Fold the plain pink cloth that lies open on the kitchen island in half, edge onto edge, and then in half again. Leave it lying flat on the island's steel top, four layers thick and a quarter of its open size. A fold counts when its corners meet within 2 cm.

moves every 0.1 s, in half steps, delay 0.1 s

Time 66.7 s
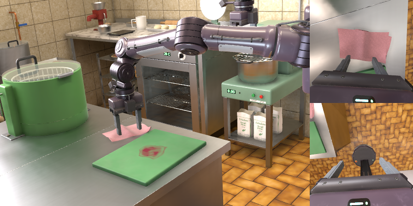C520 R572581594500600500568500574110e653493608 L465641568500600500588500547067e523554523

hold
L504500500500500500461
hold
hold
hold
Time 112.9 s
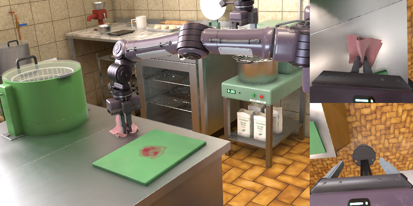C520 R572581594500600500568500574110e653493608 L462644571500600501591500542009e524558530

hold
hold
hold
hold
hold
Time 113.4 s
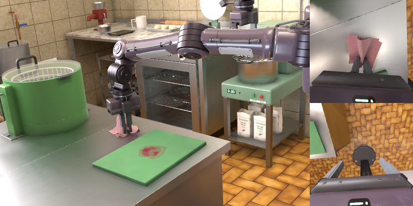C520 R572581594500600500568500574110e653493608 L462644572500600500591500542010e524559531

L506498497500500500504
hold
hold
hold
hold
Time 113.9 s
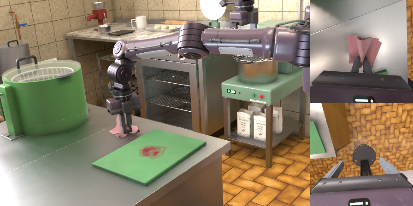C520 R572581594500600500568500574110e653493608 L462644571500600500591500542009e524559531

hold
L508494497
L508488497
L506482499e503492508
L506478499e503490508
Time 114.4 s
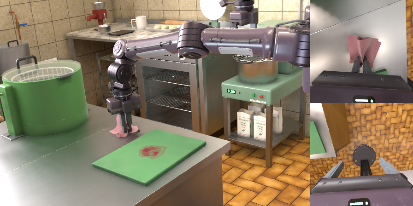C520 R572581594500600500568500574110e653493608 L462643571500600500591500542008e524557531

L506478499e501494508
L506482497e503494508
L506488497e503500510
hold
hold
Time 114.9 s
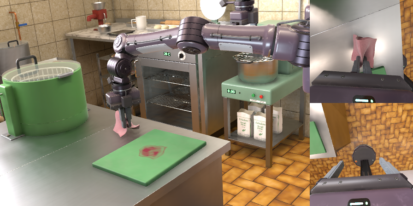C520 R572581594500600500568500574110e653493608 L462638571500600500591500542008e524555530

hold
hold
L506502499
L508508499
L508514499
L508516499
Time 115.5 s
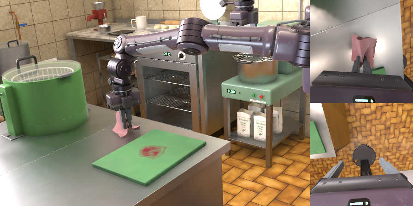C520 R572581594500600500568500574110e653493608 L463641572500600500591500542008e524556530

L508516499
L506516499500500502510
L506516499
L506514497
L506512497
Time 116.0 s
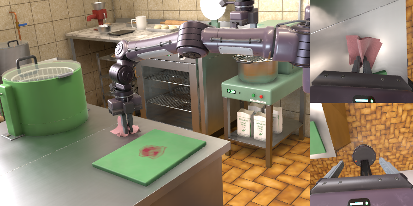C520 R572581594500600500568500574110e653493608 L463645572499600501591500542017e524558529

L504512498
L504512498500500500497
hold
hold
L504512498498500498500
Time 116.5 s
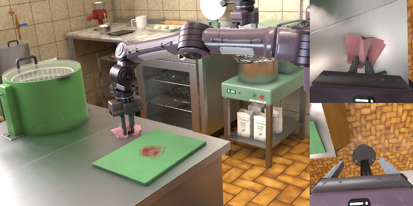C520 R573581594500600500568500574110e653493608 L463645572499600501591500542016e524559530

hold
L506512497500500500508
hold
hold
hold
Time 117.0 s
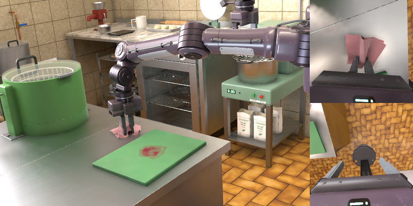C520 R572581594500600500568500574110e653493608 L463645572499600501591500542021e524559530

hold
hold
L506512497498500498508
hold
hold
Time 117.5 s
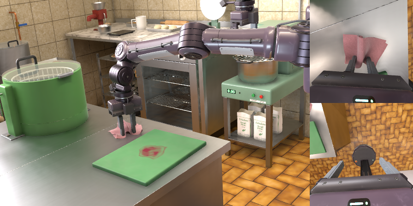C520 R573581594500600500568500574110e653493608 L463645572500600500591500542031e524559531

hold
L506510497500500500513
L506510497500500500525
hold
hold
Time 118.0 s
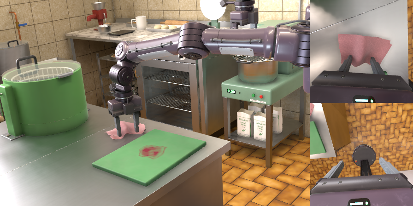C520 R572581594500600500568500574110e653493608 L463645572499600501591500542056e524559530

hold
L506510497500500498512
hold
hold
hold
L506510497500502500513
